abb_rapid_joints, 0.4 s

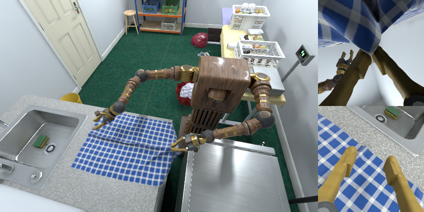R joints 100 77 81 75 -142 -64 -108, 516 -748 1003, 40 -75 -53, -88 -47 0, 45. L joints 97 -1 70 74 -127 -6 49, 552 -239 969, 36 -86 -35, 93 38 3, 2. Torso joints 332. Camera 876 -214 1796, -58 -17 -79, -23 97 -4
T_ROB_R: MoveAbsJ [100.4,77.4,80.6,74.7,-141.7,-64.4,-107.6], vmax, fine, tool0;
T_ROB_R: g_MoveTo 45.5;
T_ROB_L: MoveAbsJ [97.0,-1.2,70.5,73.5,-127.2,-5.8,48.6], vmax, fine, tool0;
T_ROB_L: g_MoveTo 1.7;
Set_torso [332.4];

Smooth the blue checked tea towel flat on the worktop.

T_ROB_L: MoveAbsJ [99.2,3.8,70.5,80.5,-126.6,-7.3,49.2], vmax, fine, tool0;
T_ROB_L: g_MoveTo 0.0;
